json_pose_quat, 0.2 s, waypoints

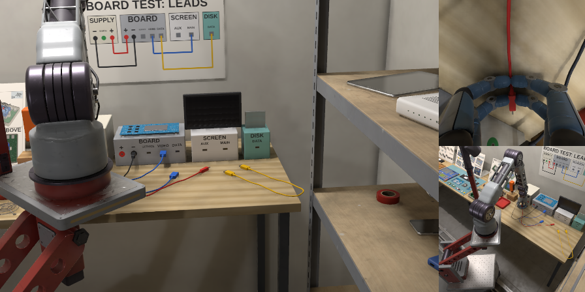R 524 443 800, -1 0 -100, -100 4 1, 0, tips 18 -9 130, 18 6 130, -18 12 131, -18 -12 132. Base. Camera -304 -957 1437, 68 66 -33, 69 -72 -3
{"arm": {"position": [0.524, 0.443, 0.800], "rotation": [0.001, 0.692, -0.722, -0.003], "gripper": 0.000, "thumb": [0.018, -0.009, 0.130], "index": [0.018, 0.006, 0.130], "middle": [-0.018, 0.012, 0.131], "ring": [-0.018, -0.012, 0.132]}, "base": [0.000, 0.000, 0.000]}

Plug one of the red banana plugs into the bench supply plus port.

{"arm": {"position": [0.526, 0.441, 0.804], "rotation": [0.000, 0.681, -0.732, 0.001], "thumb": [0.019, -0.009, 0.130], "index": [0.018, 0.005, 0.130], "middle": [-0.018, 0.006, 0.129], "ring": [-0.018, -0.006, 0.130]}}
